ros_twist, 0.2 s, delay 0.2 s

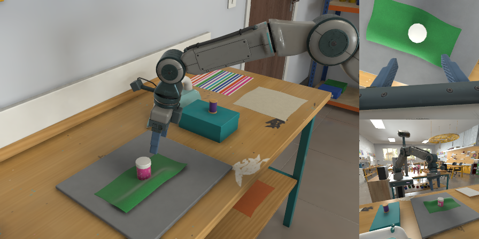R 704 291 150, 17 8 -98, 41 -91 0, 78. Camera 174 872 659, 54 -68 -49, -79 -62 0

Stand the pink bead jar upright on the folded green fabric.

twist: {linear: {x: -0.004, y: -0.002, z: 0.001}, angular: {x: -0.02, y: 0.01, z: 0.00}}
gripper: {position: 0.081}
